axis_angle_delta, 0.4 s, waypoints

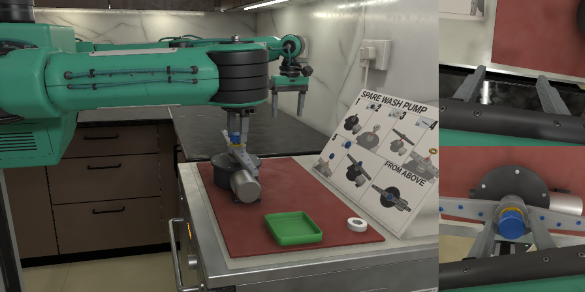R 573 -1 152, 0 0 -100, 27 -96 0, 50. L 777 117 183, 0 0 -100, -100 5 0, 75. Base. Camera 298 -899 425, 23 92 -31, 97 -24 1

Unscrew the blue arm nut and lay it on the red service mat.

right position: 0.0 -0.1 0.0; rotation: -0.01 -0.01 -1.00 51.4; gripper: 4.9
left position: 0.0 0.0 0.0; rotation: 0.54 0.72 -0.44 0.3
base: 0.0 0.0 0.0
